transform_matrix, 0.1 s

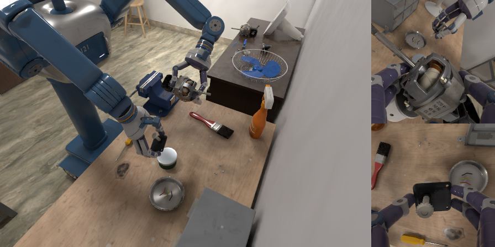R 636 -233 194, 35 27 -90, 22 -95 -20, 52, tips 0 -35 145, 12 34 147, -12 34 146. L 624 -28 254, -4 -82 -58, -88 -25 41, 67, tips 0 45 145, 12 -36 146, -12 -42 147. Camera 889 -551 726, -30 60 -74, 89 46 2
right matrix: 0.912 0.222 0.346 0.636 0.131 -0.955 0.267 -0.233 0.390 -0.198 -0.899 0.194; gripper: 0.052; thumb: 0.000 -0.035 0.145; index: 0.012 0.034 0.147; middle: -0.012 0.034 0.146
left matrix: 0.474 -0.879 -0.038 0.624 -0.522 -0.246 -0.816 -0.028 0.709 0.407 -0.576 0.254; gripper: 0.067; thumb: 0.000 0.045 0.145; index: 0.012 -0.036 0.146; middle: -0.012 -0.042 0.147

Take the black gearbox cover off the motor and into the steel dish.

right matrix: 0.857 0.284 0.430 0.646 0.222 -0.956 0.191 -0.270 0.465 -0.068 -0.883 0.159; gripper: 0.037; thumb: 0.000 -0.030 0.145; index: 0.012 0.030 0.146; middle: -0.012 0.030 0.146
left matrix: 0.216 -0.974 -0.073 0.601 -0.467 -0.038 -0.883 -0.034 0.857 0.225 -0.463 0.256; gripper: 0.052; thumb: 0.000 0.009 0.136; index: 0.012 -0.008 0.139; middle: -0.012 -0.009 0.137
